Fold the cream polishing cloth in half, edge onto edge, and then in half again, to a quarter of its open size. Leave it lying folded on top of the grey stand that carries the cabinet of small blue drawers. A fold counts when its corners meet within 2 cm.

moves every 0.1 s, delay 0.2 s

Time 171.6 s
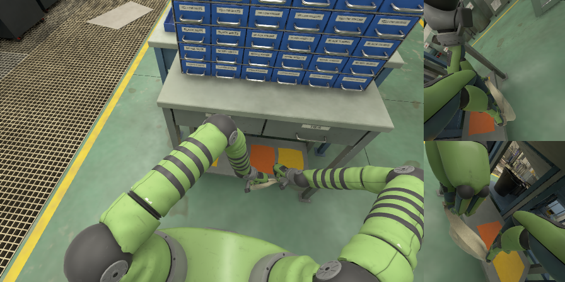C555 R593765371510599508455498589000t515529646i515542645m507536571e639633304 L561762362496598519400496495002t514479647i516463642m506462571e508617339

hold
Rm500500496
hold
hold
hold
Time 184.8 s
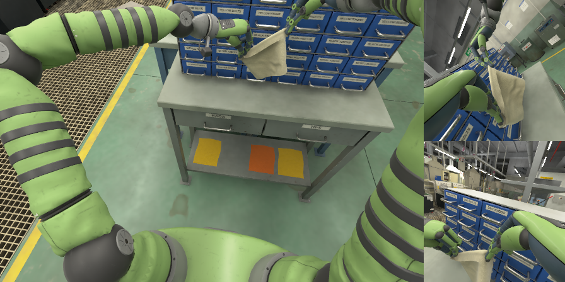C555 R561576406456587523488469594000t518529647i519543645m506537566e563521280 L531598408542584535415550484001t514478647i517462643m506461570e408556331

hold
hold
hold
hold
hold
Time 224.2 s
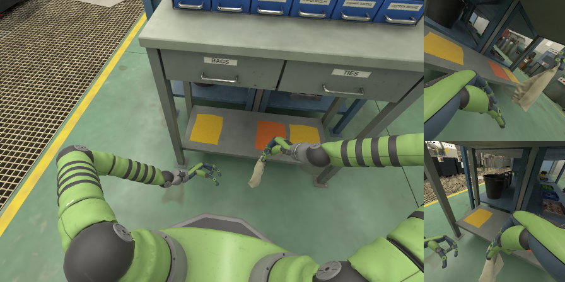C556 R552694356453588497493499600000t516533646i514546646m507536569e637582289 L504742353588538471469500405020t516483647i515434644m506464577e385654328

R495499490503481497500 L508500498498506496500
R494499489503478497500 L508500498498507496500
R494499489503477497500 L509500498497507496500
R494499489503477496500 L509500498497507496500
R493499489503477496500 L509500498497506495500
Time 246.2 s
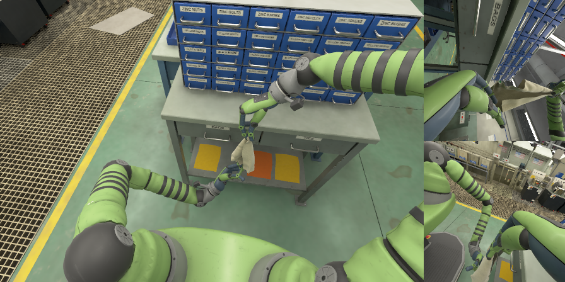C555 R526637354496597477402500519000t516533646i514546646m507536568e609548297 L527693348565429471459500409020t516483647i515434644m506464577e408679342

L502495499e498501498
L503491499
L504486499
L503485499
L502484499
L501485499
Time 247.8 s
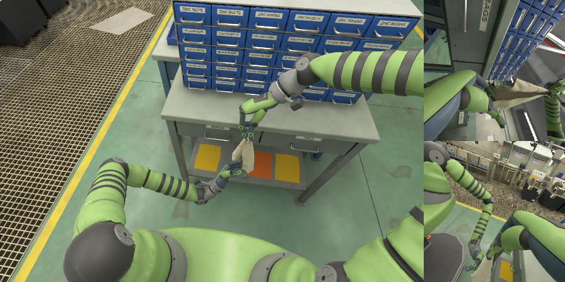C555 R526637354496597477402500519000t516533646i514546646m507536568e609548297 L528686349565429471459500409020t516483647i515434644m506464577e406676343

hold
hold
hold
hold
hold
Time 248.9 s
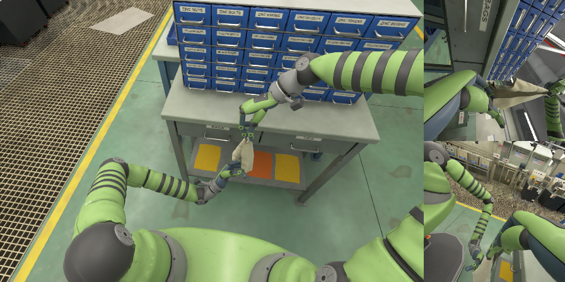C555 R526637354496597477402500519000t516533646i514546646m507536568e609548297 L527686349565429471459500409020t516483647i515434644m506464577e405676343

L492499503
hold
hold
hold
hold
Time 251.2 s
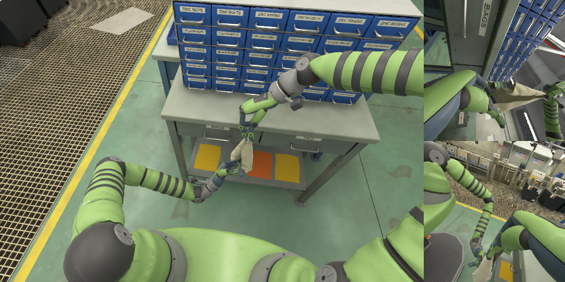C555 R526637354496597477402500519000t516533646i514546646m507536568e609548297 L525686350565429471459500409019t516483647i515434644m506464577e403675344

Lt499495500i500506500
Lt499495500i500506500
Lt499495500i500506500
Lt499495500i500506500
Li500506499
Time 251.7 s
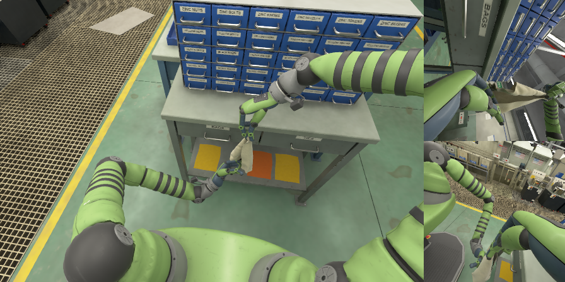C555 R526637354496597477402500519000t516533646i514546646m507536568e609548297 L525686350565429471459500409007t516477647i516444644m506466579e404675344

Lt499496499i500507499
Lt499496499i500506499
Lt499495500i500505500
Lt498495499i499504500
Lt498495499i499504500
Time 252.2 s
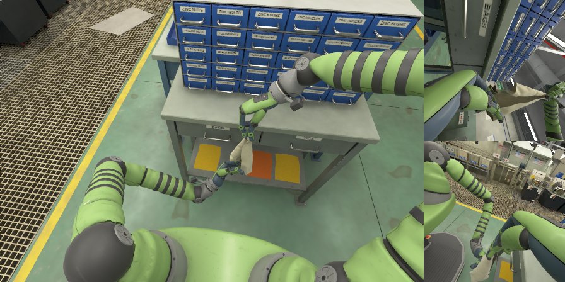C555 R526637354496597477402500519000t516533646i514546646m507536568e609548297 L525686350565429471459500409000t516472646i516454644m506466580e404675344

Li500505500
Lt499495499
Lt499497500i501505498
Lt500490500i502511495m501500498
Lt500484499i503516492m501500496
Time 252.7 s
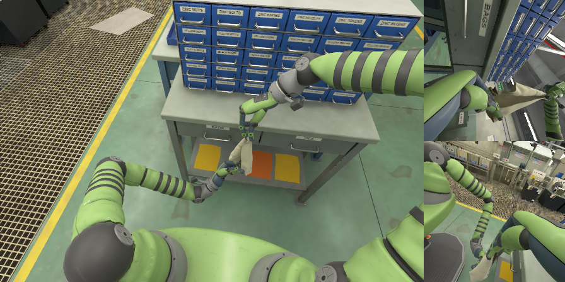C555 R526637354496597477402500519000t516533646i514546646m507536568e609548297 L525686350565429471459500409000t516469646i515455645m506466579e404675344

Lt500482498i503517491
L500499500m500500496
L501499500m500500496
L501499501m500500496
L501499501m500500496
L501499501m500500496
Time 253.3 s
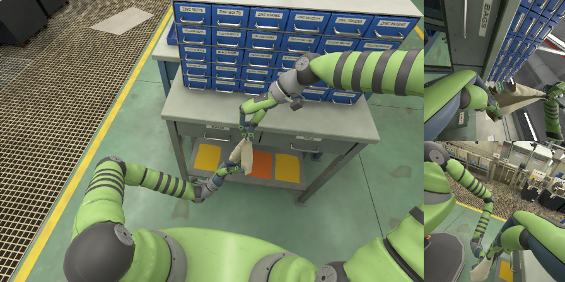C555 R526637354496597477402500519000t516533646i514546646m507536568e609548297 L525686351565429471459500409000t517468646i515455645m507465577e404675344

L501499501
L501499501m500500496
L501499501
L501499501m500500496
hold
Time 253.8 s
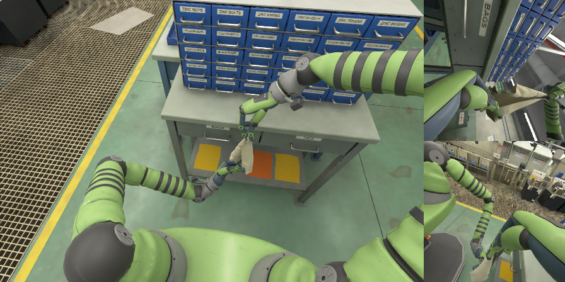C555 R526637354496597477402500519000t516533646i514546646m507536568e609548297 L525686351565429471459500409000t517467646i515455645m506464575e404674344

hold
Lm500500496
hold
hold
Lm500500496
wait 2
R504498504499506502500 L494495501502498506500m500500496
R508497509499512504500 L489490502505497512500
R511495514499517506500 L483485503507496517500e462465502
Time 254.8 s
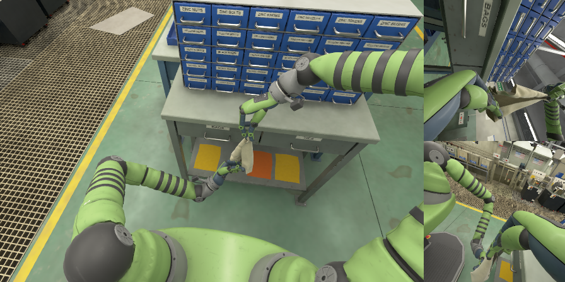C555 R526637354496597477402500519000t516533646i514546646m507536568e609548297 L525686352565429471459500409000t517467646i515455645m506464572e404674344

R512495515499518507500 L481483502508496519500m501500496e459460501
R513495516499519508500 L481482503508495520500e459457500
R513495516499519508500 L481482503508495520500e461453500
R513495516499520507500 L481480505509495520500e463450499
R513495515499519507500 L480478506509495520500i503518492m500500497
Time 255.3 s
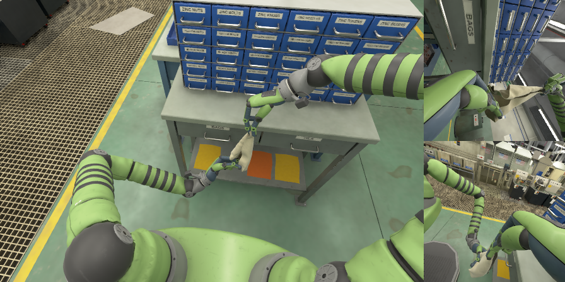C555 R534631354481596478409492541000t516533646i514546646m507536568e617544287 L524677347582451470466500406000t517467646i515455645m507464569e393655338

R513495515499519507500 L479476509509495520500
R513495515499519507500 L478474511508495520500
R513495515499520507500 L478473513508496520500i504518491m500500497
R513495515499520507500 L478471514508496520500
R513496514499520507500 L479470515508496520500
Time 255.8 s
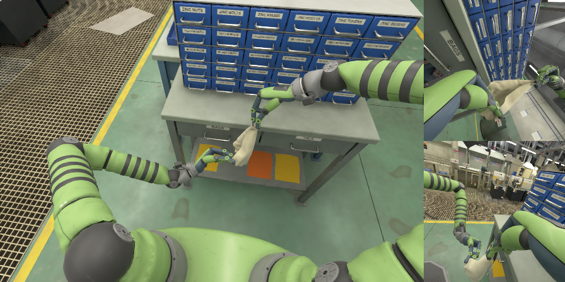C555 R538629361467593482424485563000t516533646i514546646m507536568e620544282 L516670351593478472472502404000t518467646i516455645m507464569e380633336

R512496513499519508500 L480469516508495520500
R512496511499519507500 L482468516508495521500
R512495509499519507500 L483466518509495521500
R511495507499519507500 L485464519509495520500
R511495506499520507500 L487463519508495520500
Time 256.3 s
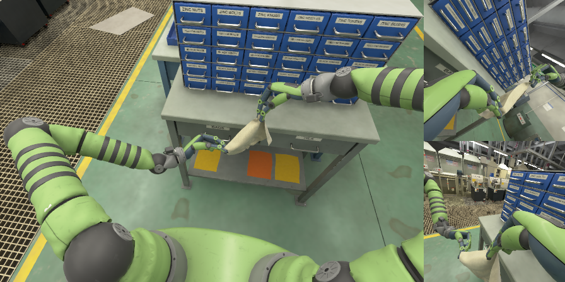C555 R542628366455589491444480581000t516533646i514546646m507536568e624544277 L509660358597507478477505403000t515466646i523456645m506463567e375604332

R511496505499520507500 L488462520508495520500
R511496504499520507500 L489462520508495520500
R510496503499519507500 L491461520508495520500
R510496503499519508500 L493461519508495520500
R509496502499519508500 L497460519508495520500
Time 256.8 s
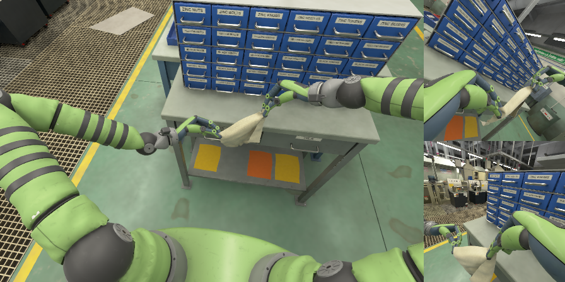C555 R545626370446584503469477592000t516533646i514546646m507536568e627544271 L504648366593535486482510402000t515465646i523456645m506463567e381571325

R509496501499519507500 L499460519509495520500
R509496500499519507500 L502459519509495520500
R509495499499519507500 L503458519509495521500
R509495500499520507500 L503458519508495521500
R508496499499519507500 L503459517508495519500
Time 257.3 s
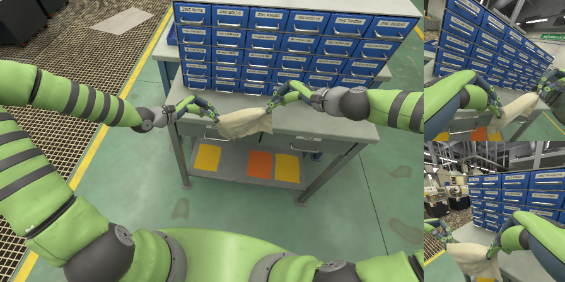C555 R548625371440579514493477597000t516533646i514546646m507536568e632548266 L502636374582557496484516403000t515465646i523456645m506463567e396543311

R505497499499514505500 L502469512506496514500
R503498499 L501481506
hold
hold
hold
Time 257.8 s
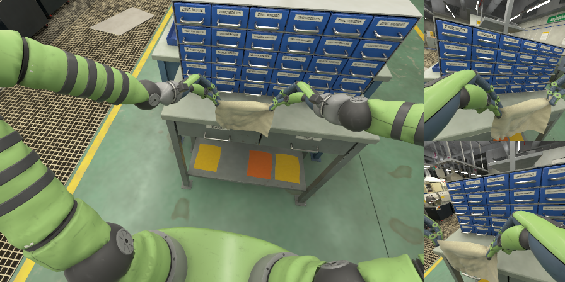C555 R550623372438575525514479597000t516533646i514546646m507536568e635550264 L503624380569572505485521403000t514465646i523456645m506463567e407531301

hold
hold
hold
hold
hold
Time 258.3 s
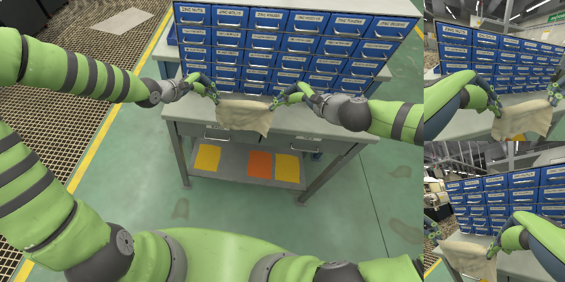C555 R550623372438575525514479597000t516533646i514546646m507536568e635550264 L503624380568573505486521403000t514465646i523456645m506463567e407531301

hold
hold
hold
hold
hold
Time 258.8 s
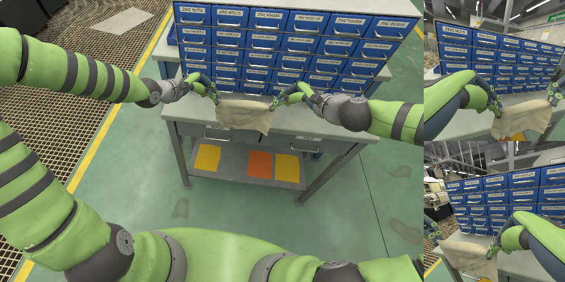C555 R550623372439575525514479597000t516533646i514546646m507536568e635550264 L503624380568573505486521403000t514465646i523456645m506463567e407531301

hold
hold
hold
hold
hold
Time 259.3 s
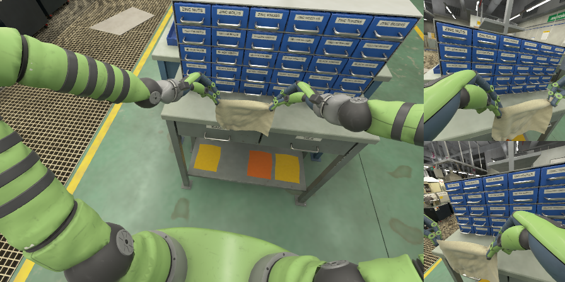C555 R550623372439575525514479597000t516533646i514546646m507536568e635550264 L503624380568573505486521403000t514465646i523456645m506463567e407531301

hold
hold
hold
hold
hold
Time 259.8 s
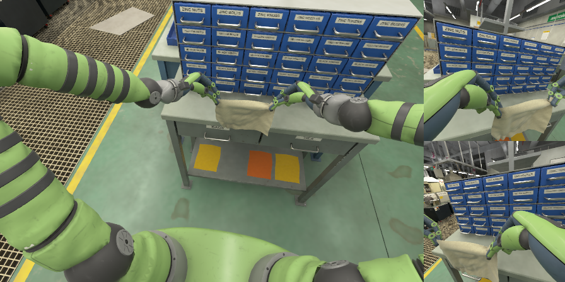C555 R550623372439575525514479597000t516533646i514546646m507536568e635550264 L503624380568573505486521403000t514465646i523456645m506463567e407531301

hold
hold
hold
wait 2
R502500517505500498500 L502500517505500500500
R505501535510501496500 L505501535511500500500
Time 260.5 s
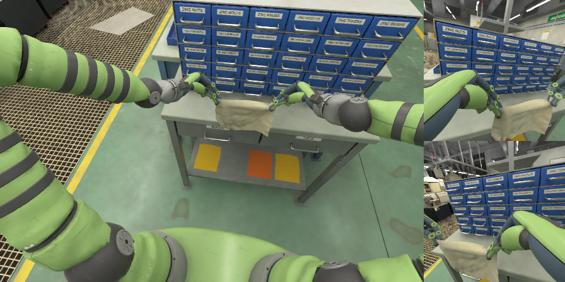C555 R550623372439575525514479597000t516533646i514546646m507536568e635550264 L503624380568573505486521403000t514465646i523456645m506463567e407531301

R507502550515501495500 L508502551515500500500
R508504556516501495500 L509503556517499500500
R508504554516501496500t499510499i502486494e522558541 L508504555517499499500
R508505552516501496500t499512499i503485493 L507505552516499499500
R508507548515501497500t499514499i503483493m500500498 L507507549515499498500
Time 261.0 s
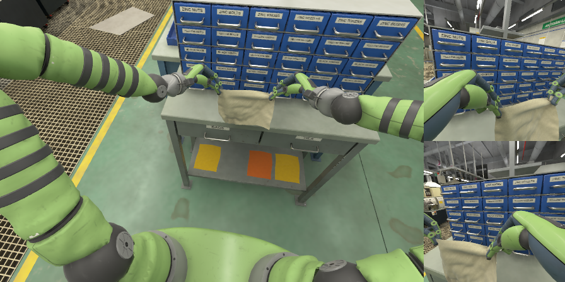C555 R553624392443572539513461591000t516533646i514546646m507536568e641564276 L506625400569570519486539409000t514465646i523456645m506463567e409537313

R507509545513500498500t499515499i503482492 L507508546513499498500
R506510541511500498500t500517498i504481490 L506510541512499498500
R505511536510500499500t500518498i504481490 L504511536510500499500
R504512529508501499500t500517498i504482491 L503512529508500499500
R503513522506501499500t499511499i502486494 L503513522506500499500
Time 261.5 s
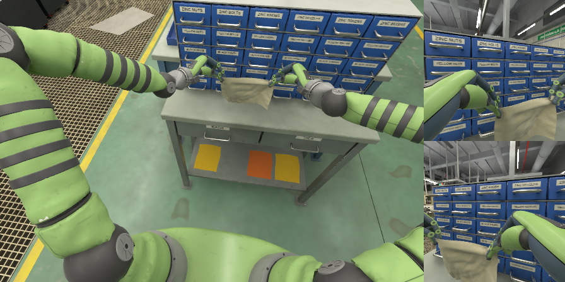C555 R556628409445567550512447584000t516533646i514545646m507536568e645584288 L508629417570565530487553416000t514465646i523456645m506463567e411548328

R502514514504501500500t498510499i500487494m500500498 L502514514
R500515506503500500500t498508499i496488494 L501515506503500499500
R500516499502500500500m501500499 L499516499
R499516493m501500500e506525499 L498516493
R498515486e506521496 L497515486
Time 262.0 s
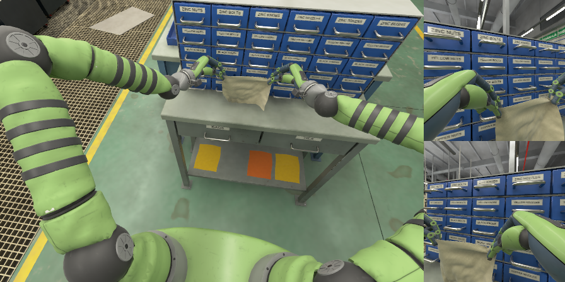C555 R554635414445564554512443581000t514533646i514546646m506536567e644597293 L506636422570563533487557419000t514465646i523456645m506463567e409557334

R497514481 L496513481
R496512477 L496512477
R496512475 L495511475
R496512474499500500500 L496513474499500500500
R496514474498500500500 L496514474498500500500
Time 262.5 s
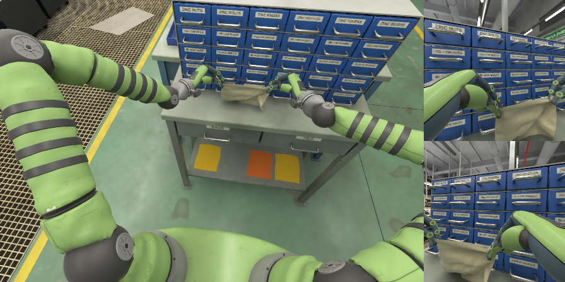C555 R556639407446564554512442581000t515533646i514546646m507536568e649603289 L508640416570563534488557419000t514465646i523456645m506463567e410556335

R496516475497500500500 L496516475497500501500
R496517475497500500500 L496517475497500501500
R496517476496500501500 L496517476496500501500
R496517476496500501500 L496517476496500501500
R496517477495500501500 L496517477495500500500
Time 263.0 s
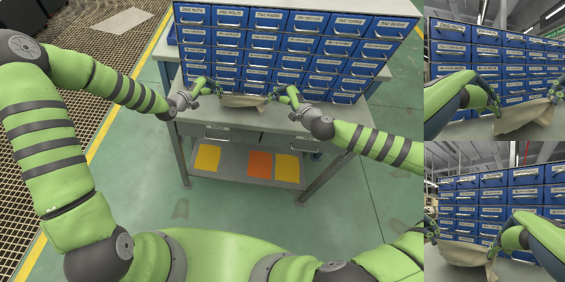C555 R554645398445566552512445583000t515533646i514546646m507536568e652605285 L507646406570564532487555417000t514465646i523456645m506463567e409556334

R497516478495500500500 L496516478495500500500
R498511484 L497512484
hold
R499502496
L499500498
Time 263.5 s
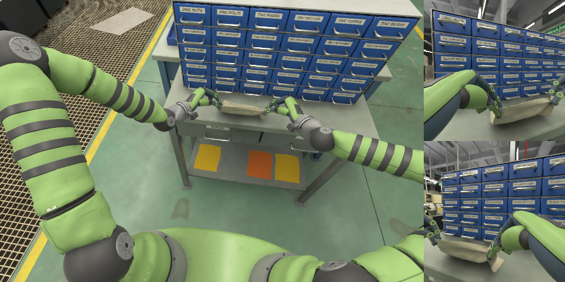C555 R553651391445568549513449585000t515533646i514546646m507536568e653605283 L506652399569566528487550414000t514465646i523456645m506463567e409557335

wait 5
L499498499
hold
hold
L499499499
hold
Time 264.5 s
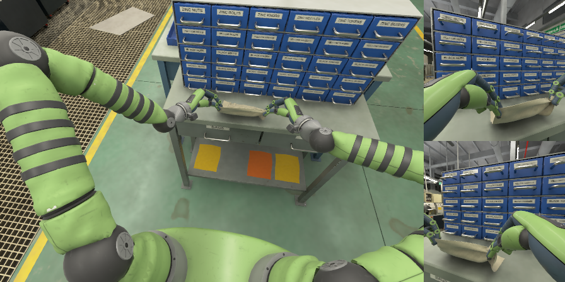C555 R553651391445568548513450586000t515533646i514546646m507536568e653605283 L505652399569566528487550414000t514465646i523456645m506463567e409557334

hold
L498500492
L498500485
L497501478
R500499499 L497500477
L498501482
hold
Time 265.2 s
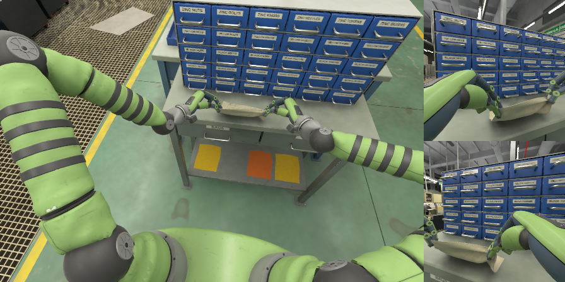C555 R553651391445568548513450586000t515533646i514546646m507536568e653605283 L505652395569566528487550414000t514465646i523456645m506463567e408556333

hold
L499499498
hold
hold
hold
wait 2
